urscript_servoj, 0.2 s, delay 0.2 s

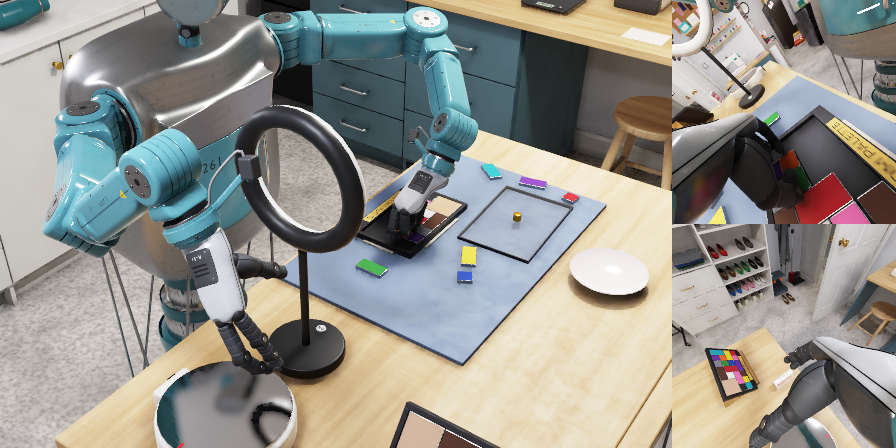R joints 102 43 -39 52 57 -102 71, 631 -432 328, 25 61 -75, 50 -75 -44, 96, tips 15 -12 123, 21 106 124, 4 106 125. L joints 95 54 -103 103 118 -52 -53, 432 172 18, -9 -1 -100, -1 100 -1, 16, tips 17 -25 107, 17 -68 108, 6 -44 65. Torso joints 285. Base. Camera 1172 -1025 1010, -50 66 -57, 80 60 -1
servoj([1.7842, 0.7560, -0.6791, 0.9048, 0.9884, -1.7788, 1.2426]) # right
rq_move(0) # right
set_thumb([0.015, -0.012, 0.123]) # right
set_index([0.021, 0.106, 0.124]) # right
set_middle([0.004, 0.106, 0.125]) # right
servoj([1.6537, 0.9398, -1.7993, 1.8057, 2.0624, -0.9035, -0.9257]) # left
rq_move(212) # left
set_thumb([0.017, -0.025, 0.107]) # left
set_index([0.017, -0.068, 0.108]) # left
set_middle([0.006, -0.044, 0.065]) # left
set_torso([0.285])
set_base([0.000, 0.000, 0.0000])

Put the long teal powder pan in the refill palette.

servoj([1.7840, 0.7561, -0.6790, 0.9058, 0.9884, -1.7792, 1.2433]) # right
servoj([1.6764, 0.9578, -1.7739, 1.8047, 2.0903, -0.9642, -0.9515]) # left
rq_move(207) # left
set_thumb([0.016, -0.022, 0.107]) # left
set_index([0.016, -0.071, 0.108]) # left
set_middle([0.006, -0.043, 0.073]) # left
